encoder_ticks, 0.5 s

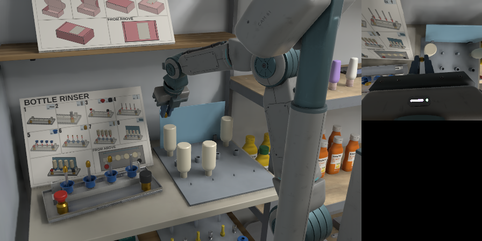R joints -12 12 7 96 -12 44 19, 609 152 203, 50 5 -86, 11 -99 1, 13. Torso joints 329. Base. Camera -456 497 633, 87 -33 -38, -35 -94 0
1915,2181,2132,3137,1914,2545,2260,13,329,0,0,2048

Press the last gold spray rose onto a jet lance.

1793,2166,2160,3180,1823,2550,2443,0,329,0,0,2048
